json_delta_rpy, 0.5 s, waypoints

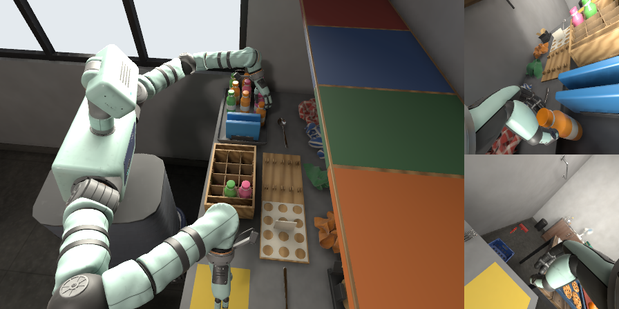R 441 -443 942, -2 -13 -99, -14 -98 14, 11, tips 13 27 105, 18 51 105, 3 52 105. L 641 317 902, 1 0 -100, -60 80 0, 42, tips 13 -12 104, 18 -66 105, 3 -67 105. Base. Camera 449 -569 1645, 5 63 -77, 100 -6 1

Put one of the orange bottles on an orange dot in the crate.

{"right": {"position": {"x": -0.1, "y": 0.0, "z": 0.1}, "grip": 0.13, "thumb": {"thumb_x": -0.1, "thumb_y": 0.1, "thumb_z": 0.0}, "index": {"index_x": -0.3, "index_y": 0.4, "index_z": -0.6}}, "left": {"position": {"x": -0.1, "y": 0.0, "z": 0.1}, "grip": 0.31, "thumb": {"thumb_x": 0.1, "thumb_y": -9.0, "thumb_z": 0.0}, "index": {"index_x": 0.0, "index_y": 9.4, "index_z": 0.0}, "middle": {"middle_x": 0.0, "middle_y": 9.3, "middle_z": 0.0}}}
